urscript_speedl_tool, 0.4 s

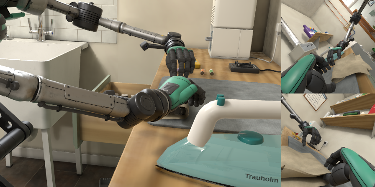R 118 261 727, 47 66 59, 41 -76 51, 12, tips 15 32 124, 21 60 125, 4 58 125, -13 58 122, -28 62 109. L 111 237 890, 3 74 -67, -2 67 74, 38, tips 15 -20 124, 21 -73 125, 4 -73 125, -12 -74 122, -28 -75 109. Camera 471, 1 31 95, 100 -3 0

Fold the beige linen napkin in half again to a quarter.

speedl(in_tool([-0.003, -0.010, 0.001, 0.00, 0.00, 0.00]), a=5) # right
rq_move(254) # right
set_thumb([0.000, 0.016, 0.000]) # right
set_index([0.000, -0.011, 0.000]) # right
set_middle([0.000, -0.015, 0.000]) # right
set_ring([0.002, -0.018, 0.000]) # right
set_little([0.000, -0.014, 0.000]) # right
speedl(in_tool([0.000, 0.000, 0.000, 0.00, 0.00, 0.00]), a=5) # left
rq_move(154) # left
set_thumb([0.000, 0.000, 0.000]) # left
set_index([0.000, 0.000, 0.000]) # left
set_middle([0.000, 0.000, 0.000]) # left
set_ring([0.000, 0.000, 0.000]) # left
set_little([0.000, 0.000, 0.000]) # left
